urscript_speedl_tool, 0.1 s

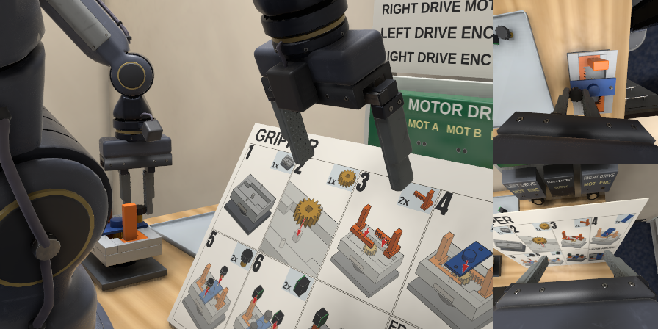R 94 108 495, 33 91 26, 61 0 -79, 110. L -181 278 884, 0 100 0, -91 0 -41, 25. Base. Camera 379, 0 22 98, 100 -1 0

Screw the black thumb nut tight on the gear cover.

speedl(in_tool([0.000, 0.000, 0.000, 0.00, 0.00, 0.00]), a=5) # right
rq_move(0) # right
speedl(in_tool([-0.002, 0.003, 0.000, -0.01, 0.00, 1.48]), a=5) # left
rq_move(212) # left
set_base([0.000, 0.000, 0.00])
